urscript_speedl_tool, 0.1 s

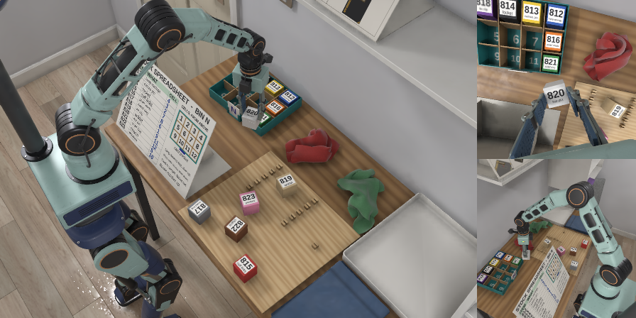R -8 1294 1158, 0 100 -1, 91 0 -42, 48. Base. Camera 2251, -3 80 60, 100 4 0

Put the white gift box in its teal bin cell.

speedl(in_tool([0.156, -0.098, 0.005, 0.06, 0.02, 0.58]), a=5)
rq_move(173)
set_base([0.000, 0.000, 0.00])
